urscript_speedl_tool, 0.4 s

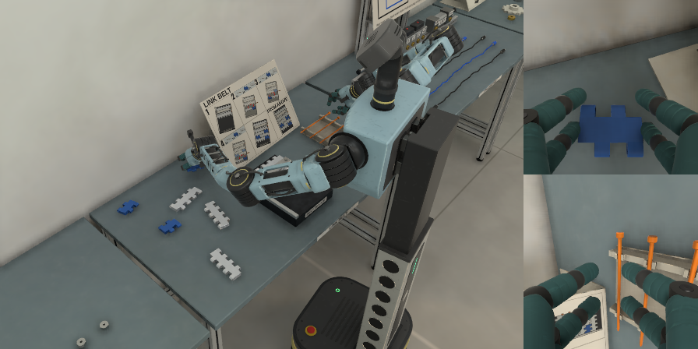R 301 1218 1773, -46 77 44, 56 64 -53, 20, tips 19 -18 131, 19 18 131, -19 18 131, -19 -18 131. L -261 1261 1473, -32 77 56, 87 0 49, 43, tips 19 29 131, 19 -30 131, -19 -37 132, -19 37 132. Base. Camera 1327, 0 67 74, 100 0 0

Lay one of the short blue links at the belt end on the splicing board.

speedl(in_tool([0.000, 0.000, 0.000, 0.00, 0.00, 0.00]), a=5) # right
rq_move(209) # right
set_thumb([0.000, 0.000, 0.000]) # right
set_index([0.000, 0.000, 0.000]) # right
set_middle([0.000, 0.000, 0.000]) # right
set_ring([0.000, 0.000, 0.000]) # right
speedl(in_tool([0.001, 0.001, 0.000, 0.00, 0.00, 0.00]), a=5) # left
rq_move(156) # left
set_thumb([0.000, 0.000, 0.000]) # left
set_index([0.000, 0.000, 0.000]) # left
set_middle([0.000, 0.017, -0.009]) # left
set_ring([0.000, -0.018, -0.007]) # left
set_base([0.000, 0.000, 0.000])
